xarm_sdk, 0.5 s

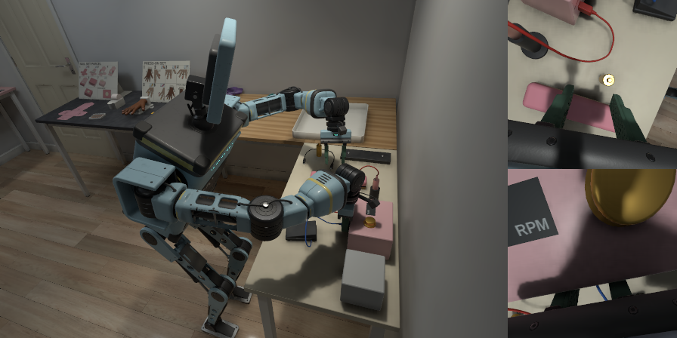R 595 24 841, 0 0 -100, 0 -100 0, 32. L 521 242 952, 6 -34 -94, -98 -18 0, 50. Base. Camera 643 -763 1649, -35 74 -58, 93 35 -11
right.set_servo_cartesian([594.8, 23.9, 840.8, -179.7, -0.1, 0.0])
right.set_gripper_position(249)
left.set_servo_cartesian([521.3, 241.8, 952.2, -179.9, -20.0, -79.6])
left.set_gripper_position(388)
base.move(0.0, 0.0, 0.0)

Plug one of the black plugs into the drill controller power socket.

right.set_servo_cartesian([592.3, 24.8, 856.3, -179.7, -0.1, 0.0])
right.set_gripper_position(248)
left.set_servo_cartesian([519.8, 250.8, 952.2, -179.8, -19.3, -80.2])
left.set_gripper_position(411)
